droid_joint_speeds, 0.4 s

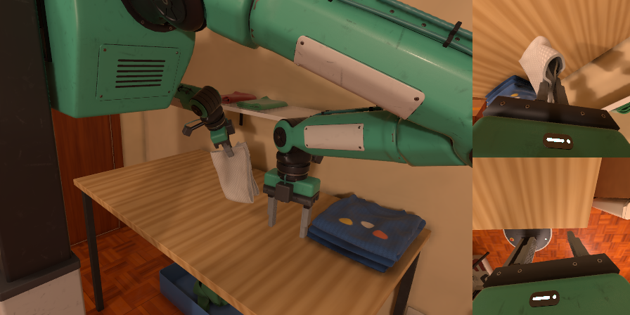R joints 37 66 -82 133 45 -76 62, 314 -276 222, 1 -1 -100, 17 -99 1, 66. L joints 55 33 -92 120 20 -89 -135, 494 86 273, 55 4 -83, 59 69 42, 12. Torso joints 878. Base. Camera -223 -611 584, 69 65 -32, 69 -72 4

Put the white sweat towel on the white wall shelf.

[0.00, 0.00, 0.00, 0.00, 0.00, 0.00, 0.00, 0.40, 0.04, -0.11, -0.37, -0.09, -0.52, -0.11, -0.21, 0.93, 0.000, 0.000, 0.000, 0.000]
